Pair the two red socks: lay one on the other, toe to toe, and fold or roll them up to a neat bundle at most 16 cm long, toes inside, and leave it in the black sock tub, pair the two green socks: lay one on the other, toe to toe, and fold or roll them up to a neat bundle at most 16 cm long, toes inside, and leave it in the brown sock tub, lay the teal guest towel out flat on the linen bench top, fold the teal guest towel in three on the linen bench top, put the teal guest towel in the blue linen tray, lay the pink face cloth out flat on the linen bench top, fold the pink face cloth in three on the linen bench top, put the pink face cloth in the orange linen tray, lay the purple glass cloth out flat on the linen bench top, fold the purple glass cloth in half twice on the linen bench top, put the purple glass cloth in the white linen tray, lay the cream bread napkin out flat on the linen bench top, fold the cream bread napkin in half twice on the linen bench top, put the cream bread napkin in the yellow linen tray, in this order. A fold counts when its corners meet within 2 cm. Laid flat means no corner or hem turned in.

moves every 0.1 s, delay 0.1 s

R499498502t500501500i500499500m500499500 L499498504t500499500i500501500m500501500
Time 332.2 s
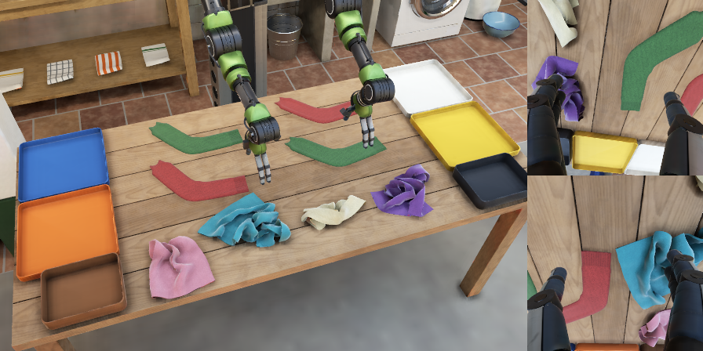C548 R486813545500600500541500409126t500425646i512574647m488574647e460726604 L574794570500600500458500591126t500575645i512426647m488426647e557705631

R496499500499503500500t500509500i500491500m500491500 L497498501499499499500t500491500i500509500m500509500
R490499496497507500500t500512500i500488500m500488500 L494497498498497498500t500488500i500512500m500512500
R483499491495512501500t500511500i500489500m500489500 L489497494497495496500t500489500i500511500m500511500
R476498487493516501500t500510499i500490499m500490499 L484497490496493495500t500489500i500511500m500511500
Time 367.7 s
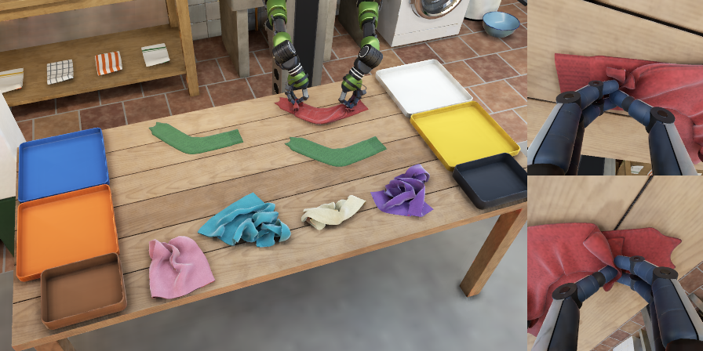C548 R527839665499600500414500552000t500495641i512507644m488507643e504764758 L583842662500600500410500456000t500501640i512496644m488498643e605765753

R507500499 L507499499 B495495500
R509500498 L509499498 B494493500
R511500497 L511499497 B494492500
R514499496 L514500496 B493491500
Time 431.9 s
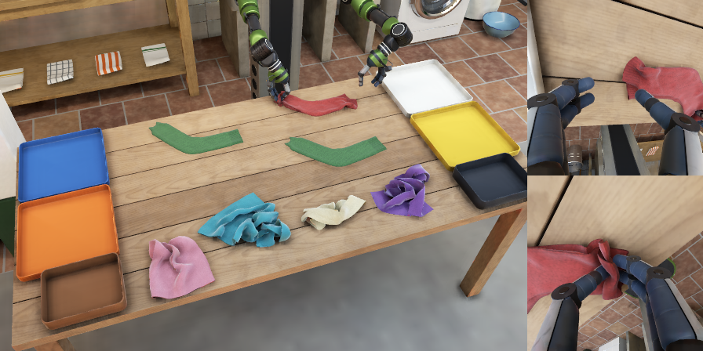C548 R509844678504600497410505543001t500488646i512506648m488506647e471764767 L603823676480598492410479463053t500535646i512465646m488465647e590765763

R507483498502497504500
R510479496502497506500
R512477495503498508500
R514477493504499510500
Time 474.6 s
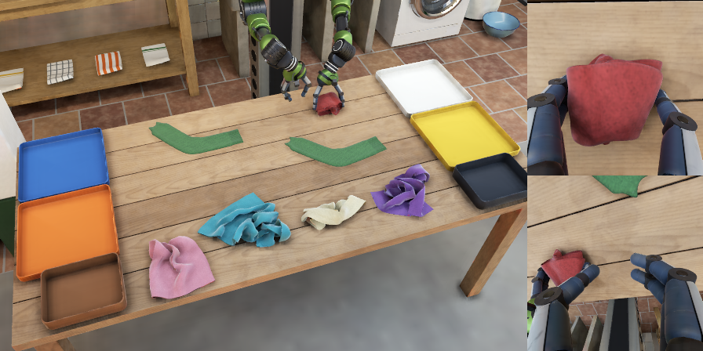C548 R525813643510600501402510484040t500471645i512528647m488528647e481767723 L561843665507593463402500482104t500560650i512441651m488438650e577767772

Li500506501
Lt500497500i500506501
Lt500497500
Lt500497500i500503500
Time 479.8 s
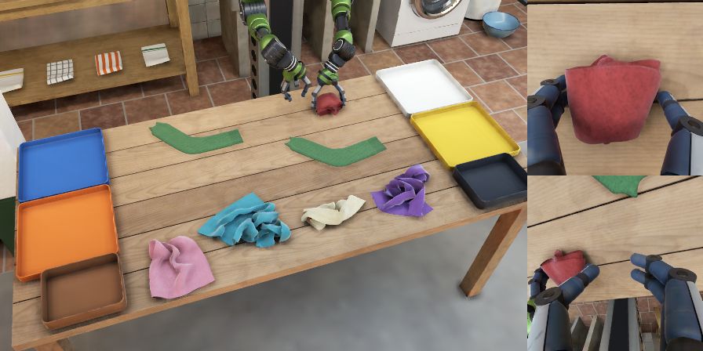C548 R525813643510600502402510484040t500471645i512528647m488528647e481767723 L561843665507593463402500482110t500564646i512438647m488437647e577767772

Lt500489500i500511500m500511500
Lt500488500i500512500m500512500
Lt500489500i500512500m500511500
Lt500489500i500512500m500512500
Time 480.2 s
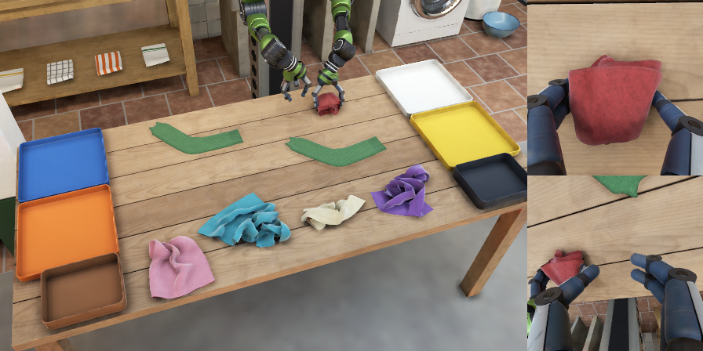C548 R525813643510600502402510484040t500471645i512528647m488528647e481767723 L561843665507593463402500482084t500551646i512450647m488450647e577767772

Lt500498500i500502500m500502500
Lt500494500i500504500m500504500
Lt500491499i500506499m500506499
hold
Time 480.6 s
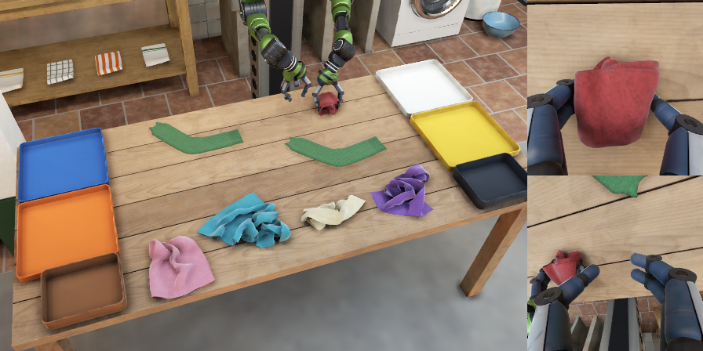C548 R525813643510600502402510484040t500471645i512528647m488528647e481767723 L561843665507593463402500482068t500544646i512458647m488457647e577767772

Lt500492499i500507500m500507500
Lt500494499i500506500m500507500
Lt500496500m500505500
Lm500504500
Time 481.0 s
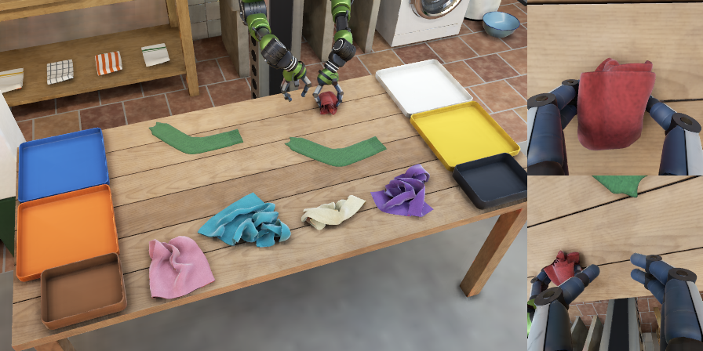C548 R525813643510600502402510484040t500471645i512528647m488528647e481767723 L561843665507593463402500482051t500534645i512466646m488465646e577767772

Li500503500
hold
hold
hold
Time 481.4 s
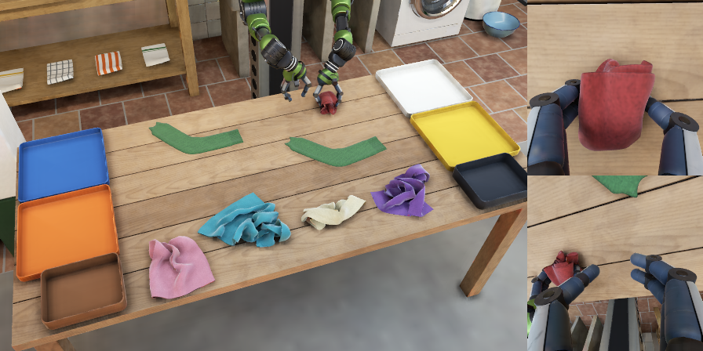C548 R525813643510600502402510484040t500471645i512528647m488528647e481767723 L561842665507593463402500482046t500532645i512469646m488468646e577767772

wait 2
R498494500 L500491501
R496489499 L500481502
R493483497 L501469502500499500500
R491479497500501501500 L503460502500497500500
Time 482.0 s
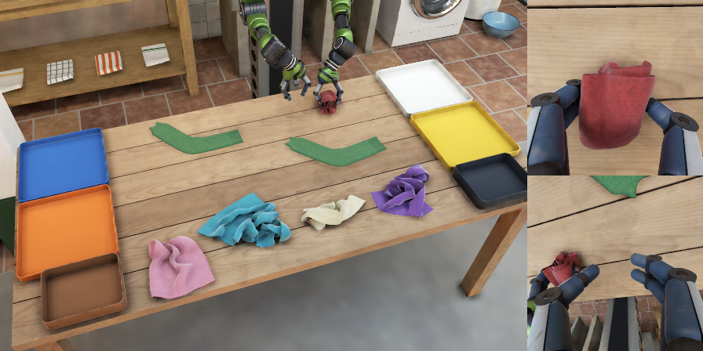C548 R524812643510600502402510484040t500471645i512528647m488528647e481767723 L561839665507593463402500482045t500532645i512470646m488469646e577768773

R491479497500503501500 L509455501500494500500
R492480497500504502500 L515454501500492500500
R493483498500505502500 L522456502500491500500
R494485498500505502500 L527458503500490500500
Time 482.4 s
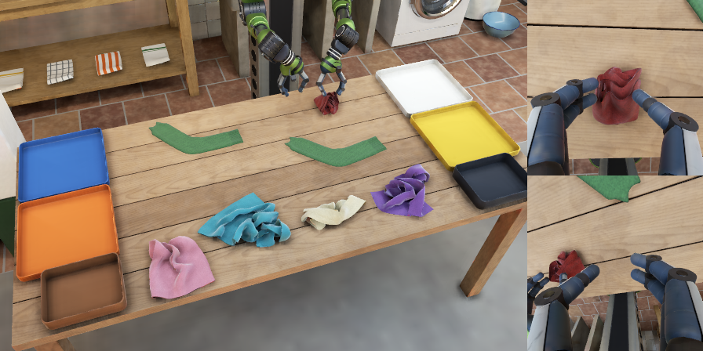C548 R521805641509600501401509486040t500471645i512528647m488528647e481767722 L564825665509593464403500475045t500531645i512470646m488469646e578768776

R495486499499505502500 L531460503500490500500t500507500i500492500m500494500
R495487499499505502500 L534462503500490500500
R494487499500505502500 L536464504500490499500
R494487499500505502500 L538466506500490499500m500497500
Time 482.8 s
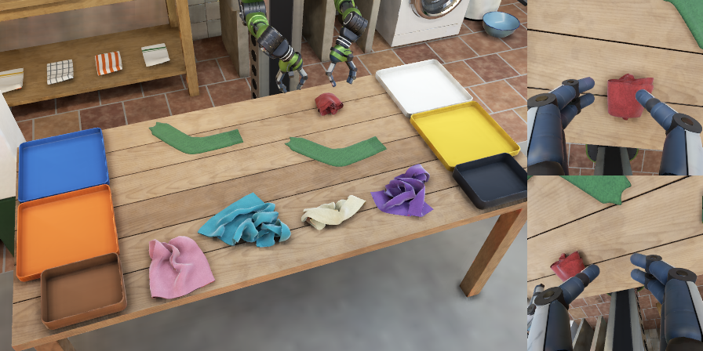C548 R519801640507600500401507492040t500471645i512528647m488528647e481766721 L575813666512593465406499465055t500537645i512464646m488464646e578768778

R494486499500505503500 L539468508500488499500
R493486499500506503500 L540469509499487499500
R493487500500506503500 L540471510499485499500
R492487500500506502500 L541473511499485499500
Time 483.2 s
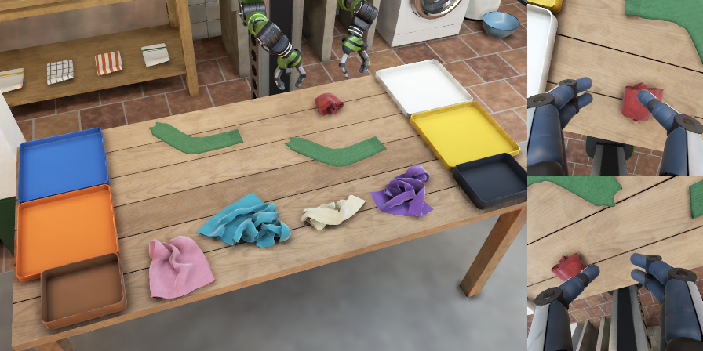C548 R517797640504600500400504498040t500471645i512528647m488528647e481766721 L587803668517593466412500453058t500538645i512463646m488463646e579768779

R492487501500506502500 L542476512499485499500
R492488501500506502500 L543478513499485499500
R492489502500505502500 L541481512499486499500
R493491502500505502500 L538484511499487499500
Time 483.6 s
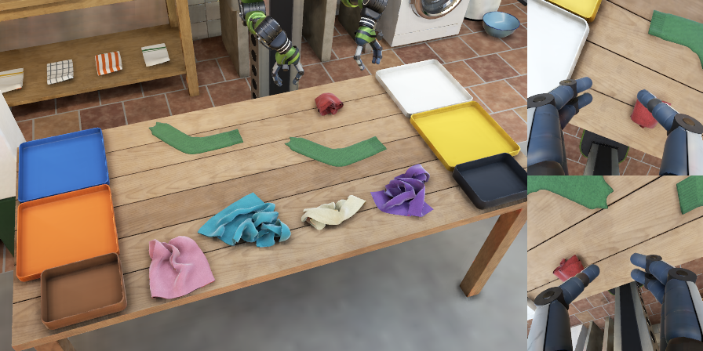C548 R515793640502600500400502505040t500471645i512528647m488528647e481766721 L601795672523592469421499439058t500538645i512463646m488463646e579768780

R494493502500504502500 L531487509499490498500
R496495502500503501500 L524491508499492499500
L515494505
R498498501
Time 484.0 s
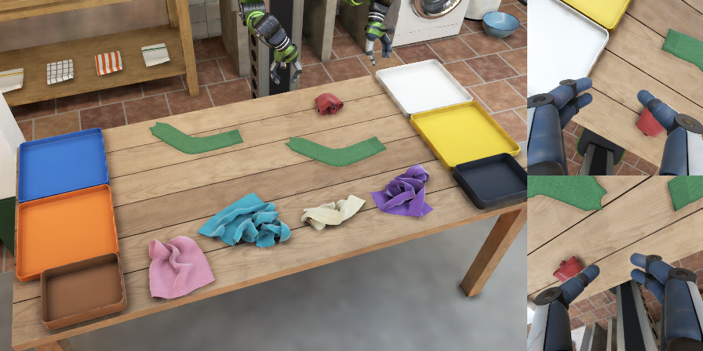C548 R513791640500600500400500509040t500471645i512528647m488528647e481766721 L611791675527592470428499431058t500538645i512463646m488463646e580768780

hold
hold
hold
L491503498500503500500t500505500i500496500m500496500
L481507495501506500500t500513500i500487500m500487500
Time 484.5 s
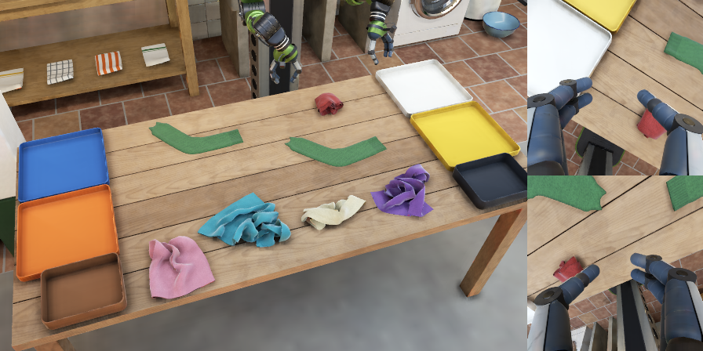C548 R512791640500600500400500509040t500471645i512528647m488528647e481766721 L612791675528591471429499430058t500538645i512463646m488463646e580768780

L469514491501510500500t500521500i500479500m500480500
L459519489501513500500t500525500i500475500m500475500
L453523489501515501500t500521500i500481500m500481500
L450526491501516501500t500514500i500486500m500486500
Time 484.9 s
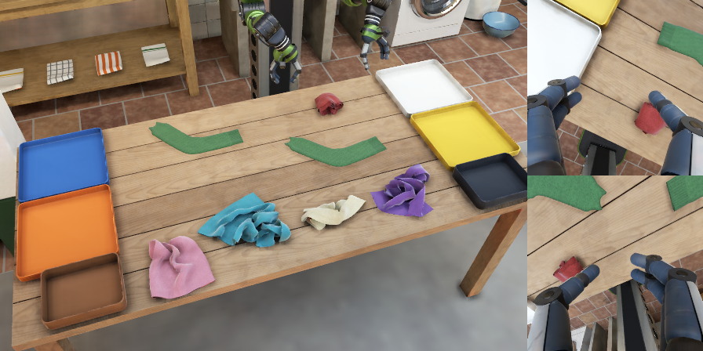C548 R513791640500600500400500509040t500471645i512528647m488528647e481766721 L604795672525592469423500437097t500558645i512443647m488444647e579768780

L451528493501517501500
L452530494501518501500
L452531495501518501500m500499500
L453532497500517501500
